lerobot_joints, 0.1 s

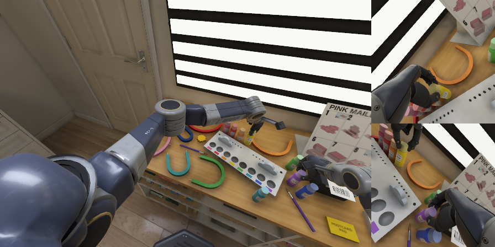R joints 69 57 -83 97 44 -65 22, 529 -303 100, 0 0 -100, 100 4 0, 20, tips 14 29 124, 24 64 126, 6 63 125, -10 43 56, -22 42 51. L joints -6 80 -87 41 62 -51 33, 665 -93 120, -1 -1 -100, -93 37 1, 19, tips 15 -30 124, 24 -64 125, 6 -65 125, -10 -43 56, -22 -42 51. Torso joints 553. Base. Camera 109 29 656, 64 28 -72, 40 -92 0
{"right_j1.pos": 69.4, "right_j2.pos": 56.7, "right_j3.pos": -82.9, "right_j4.pos": 97.4, "right_j5.pos": 43.9, "right_j6.pos": -65.2, "right_j7.pos": 22.2, "right_grip.pos": 20, "right_thumb_x.pos": 14.3, "right_thumb_y.pos": 29.0, "right_thumb_z.pos": 123.9, "right_index_x.pos": 24.0, "right_index_y.pos": 64.1, "right_index_z.pos": 126.0, "right_middle_x.pos": 5.6, "right_middle_y.pos": 63.0, "right_middle_z.pos": 124.9, "right_ring_x.pos": -10.0, "right_ring_y.pos": 43.2, "right_ring_z.pos": 55.9, "right_little_x.pos": -21.8, "right_little_y.pos": 41.9, "right_little_z.pos": 50.7, "left_j1.pos": -5.9, "left_j2.pos": 79.6, "left_j3.pos": -87.3, "left_j4.pos": 41.3, "left_j5.pos": 62.2, "left_j6.pos": -51.3, "left_j7.pos": 33.5, "left_grip.pos": 20, "left_thumb_x.pos": 15.5, "left_thumb_y.pos": -29.8, "left_thumb_z.pos": 123.7, "left_index_x.pos": 23.8, "left_index_y.pos": -63.8, "left_index_z.pos": 125.2, "left_middle_x.pos": 6.1, "left_middle_y.pos": -64.7, "left_middle_z.pos": 125.0, "left_ring_x.pos": -10.1, "left_ring_y.pos": -43.3, "left_ring_z.pos": 55.6, "left_little_x.pos": -21.8, "left_little_y.pos": -41.5, "left_little_z.pos": 50.8, "t1.pos": 553.0, "forward.pos": 0.0, "left.pos": 0.0, "turn_left.pos": 0.0}

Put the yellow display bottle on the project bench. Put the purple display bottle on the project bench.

{"right_j1.pos": 69.6, "right_j2.pos": 56.1, "right_j3.pos": -83.3, "right_j4.pos": 97.1, "right_j5.pos": 43.2, "right_j6.pos": -64.6, "right_j7.pos": 22.1, "right_grip.pos": 19, "right_thumb_x.pos": 14.3, "right_thumb_y.pos": 28.0, "right_thumb_z.pos": 123.9, "right_index_x.pos": 24.0, "right_index_y.pos": 65.1, "right_index_z.pos": 126.0, "right_middle_x.pos": 5.6, "right_middle_y.pos": 64.0, "right_middle_z.pos": 124.9, "right_ring_x.pos": -10.2, "right_ring_y.pos": 43.4, "right_ring_z.pos": 55.7, "right_little_x.pos": -21.2, "right_little_y.pos": 41.5, "right_little_z.pos": 50.9, "left_j1.pos": -6.6, "left_j2.pos": 77.3, "left_j3.pos": -87.8, "left_j4.pos": 39.6, "left_j5.pos": 60.3, "left_j6.pos": -48.7, "left_j7.pos": 34.3, "left_grip.pos": 5, "left_thumb_x.pos": 16.5, "left_thumb_y.pos": -45.8, "left_thumb_z.pos": 118.7, "left_index_x.pos": 21.8, "left_index_y.pos": -54.8, "left_index_z.pos": 122.2, "left_middle_x.pos": 6.1, "left_middle_y.pos": -56.7, "left_middle_z.pos": 122.0, "left_ring_x.pos": -10.2, "left_ring_y.pos": -43.6, "left_ring_z.pos": 55.4, "left_little_x.pos": -21.1, "left_little_y.pos": -40.7, "left_little_z.pos": 51.5, "t1.pos": 553.1, "forward.pos": 0.0, "left.pos": 0.0, "turn_left.pos": 0.0}
